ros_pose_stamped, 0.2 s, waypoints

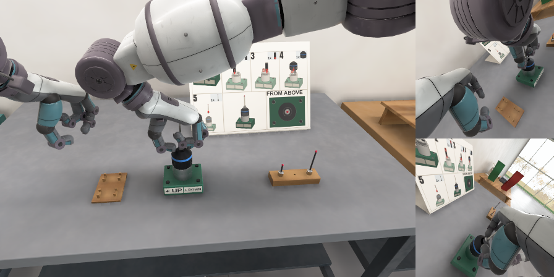R 749 57 966, -1 -4 -100, -28 -96 4, 10, tips 24 37 133, 26 80 135, 9 54 93. L 839 268 1013, 0 0 -100, -68 73 0, 13, tips 24 -35 133, 26 -82 136, 9 -55 93. Camera 298 224 1343, 72 -38 -58, -46 -89 1
right_pose: {position: {x: 0.7490, y: 0.0570, z: 0.9662}, orientation: {x: 0.989, y: -0.144, z: -0.005, w: 0.019}}
right_gripper: {position: 0.0098}
right_thumb: {thumb_x: 0.0240, thumb_y: 0.0369, thumb_z: 0.1329}
right_index: {index_x: 0.0263, index_y: 0.0797, index_z: 0.1349}
right_middle: {middle_x: 0.0087, middle_y: 0.0544, middle_z: 0.0927}
left_pose: {position: {x: 0.8391, y: 0.2684, z: 1.0133}, orientation: {x: 0.365, y: -0.931, z: -0.001, w: 0.002}}
left_gripper: {position: 0.0130}
left_thumb: {thumb_x: 0.0242, thumb_y: -0.0347, thumb_z: 0.1334}
left_index: {index_x: 0.0261, index_y: -0.0815, index_z: 0.1357}
left_middle: {middle_x: 0.0088, middle_y: -0.0546, middle_z: 0.0928}

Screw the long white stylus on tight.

right_pose: {position: {x: 0.7493, y: 0.0535, z: 0.9679}, orientation: {x: 0.994, y: 0.108, z: 0.001, w: 0.021}}
right_gripper: {position: 0.0103}
right_thumb: {thumb_x: 0.0243, thumb_y: 0.0361, thumb_z: 0.1331}
right_index: {index_x: 0.0263, index_y: 0.0795, index_z: 0.1349}
right_middle: {middle_x: 0.0087, middle_y: 0.0545, middle_z: 0.0923}
left_pose: {position: {x: 0.8391, y: 0.2687, z: 1.0145}, orientation: {x: 0.365, y: -0.931, z: 0.000, w: 0.001}}
left_thumb: {thumb_x: 0.0243, thumb_y: -0.0340, thumb_z: 0.1338}
left_middle: {middle_x: 0.0080, middle_y: -0.0548, middle_z: 0.0928}
